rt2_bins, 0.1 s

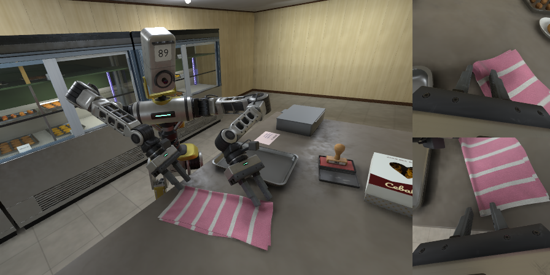R 510 95 26, 35 56 -75, 85 -52 0, 36. L 623 326 23, 72 36 -59, 45 -89 0, 36. Camera 1039 165 445, -90 4 -44, 8 99 -8

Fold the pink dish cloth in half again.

0 124 130 131 128 128 128 172 124 130 131 128 128 128 172
